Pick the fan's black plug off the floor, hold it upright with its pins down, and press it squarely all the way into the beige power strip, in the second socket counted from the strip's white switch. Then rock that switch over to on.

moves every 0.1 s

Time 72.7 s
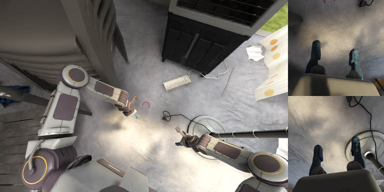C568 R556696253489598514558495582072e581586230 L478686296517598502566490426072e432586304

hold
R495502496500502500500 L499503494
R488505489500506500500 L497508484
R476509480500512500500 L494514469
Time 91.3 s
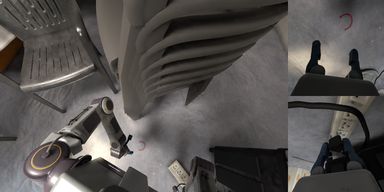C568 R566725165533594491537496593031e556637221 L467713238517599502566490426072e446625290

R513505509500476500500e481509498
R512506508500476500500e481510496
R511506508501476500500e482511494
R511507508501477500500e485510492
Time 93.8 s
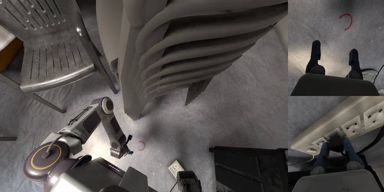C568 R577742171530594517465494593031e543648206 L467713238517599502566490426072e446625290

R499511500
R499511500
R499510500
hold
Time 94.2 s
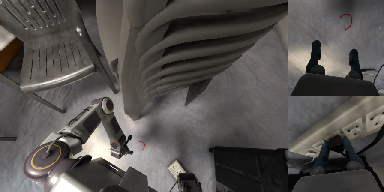C568 R577744171530594517465494593031e544648204 L467713238517599502566490426072e446625290

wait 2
R499503500
R499500500
R499498500
R499497500
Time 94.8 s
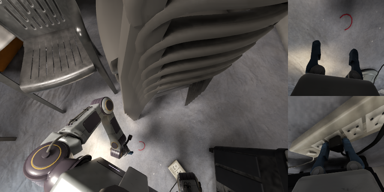C568 R577744171530594517465494593031e544648205 L467713238517599502566490426072e446625290

hold
R501497500
hold
hold
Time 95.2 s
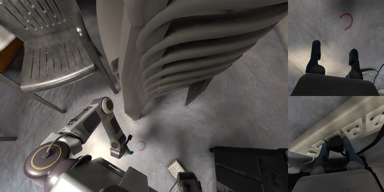C568 R576744171530594517464495593031e544648205 L466713238517599502566490426072e446625290

hold
hold
hold
R501500500
R501502500
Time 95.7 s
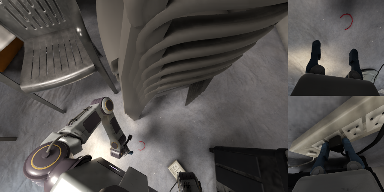C568 R577744171530594517464494593031e544648205 L466713238517599502566490426072e446625290

hold
R500501500500500500516
R500500500
hold
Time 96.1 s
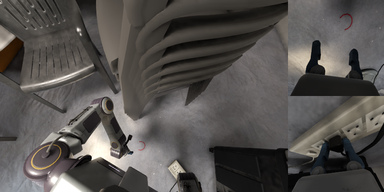C568 R577744171530594517464495593032e544648205 L466713238517599502566490426072e446625290

hold
hold
hold
R500498500
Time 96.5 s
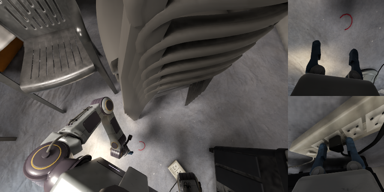C568 R577744171530594517464494593047e544648205 L467713238517599502566490426072e446625290

R500488500
R502477498500500500460e496496517
R510474487499500500460
R520479473497501500460
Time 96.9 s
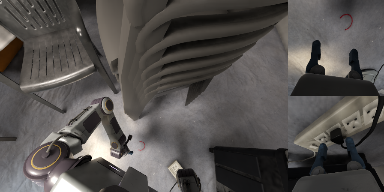C568 R577738170530594517464495593047e543647209 L467713238517599502566490426072e446625290

R529490459496501499500
R533500452496501499500
R529509458
R520512470498500500500
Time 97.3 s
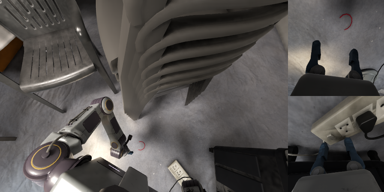C568 R588738155531594512465499594036e548649198 L467713238517599502566490426072e446625290

R510510485498500500460
hold
R500502500
hold
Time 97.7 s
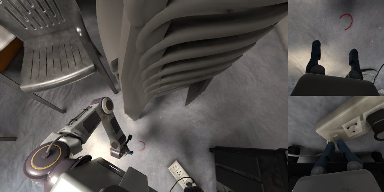C568 R590740152531595511465500594001e550649191 L466713238517599502566490426072e446625290

hold
hold
hold
hold
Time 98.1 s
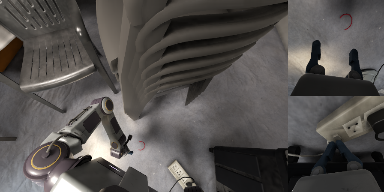C568 R590740152531595511465500594000e550649191 L467713238517599502566490426072e446625290

hold
hold
R501506500
R501511501
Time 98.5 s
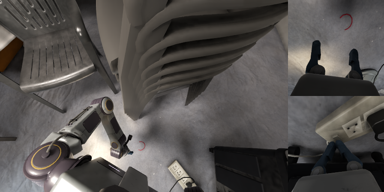C568 R590740152531595511465500594000e550649191 L467713238517599502566490426072e446625290

R500513501
R500512500
R500510500
R500509499
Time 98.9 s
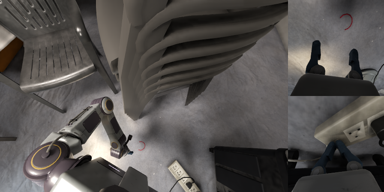C568 R590745152531595511465500594000e551649186 L466713238517599502566490426072e446625290

R500506501
R501504501
hold
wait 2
R501494501
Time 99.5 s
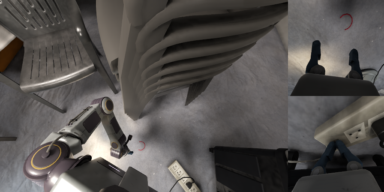C568 R590745152530595511465500594000e551649185 L466713238517599502566490426072e446625290

R500483500500500500540
R497468499500500500540e492501533
R492457498500500500540
R488453497500500500540
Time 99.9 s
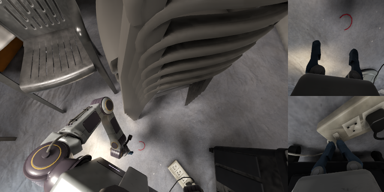C568 R589736152530595511465500594008e549649194 L467713238517599502566490426072e446625290

R486454496500500500540
R489462496500500500540
R492472496501500500540
R495484498501500500539
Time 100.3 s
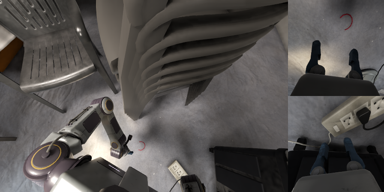C568 R585723150530595511466500594043e547648203 L466713238517599502566490426072e446625290

hold
R499497500
hold
hold
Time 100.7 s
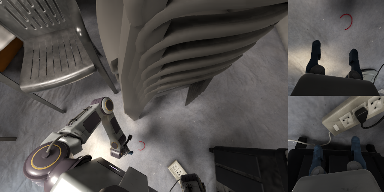C568 R584721150530595511466500594072e547648203 L466713238517599502566490426072e446625290

hold
hold
hold
hold
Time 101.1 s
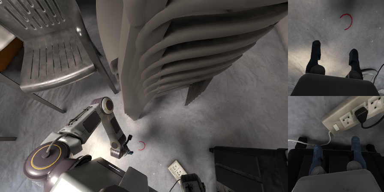C568 R584721150530595511465500594072e547648203 L467713238517599502566490426072e446625290

hold
hold
hold
hold
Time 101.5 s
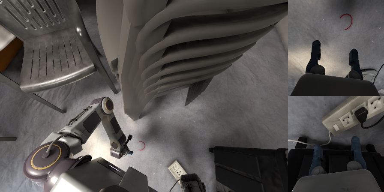C568 R584721150530595511466500594072e547648203 L467713238517599502566490426072e446625290

done
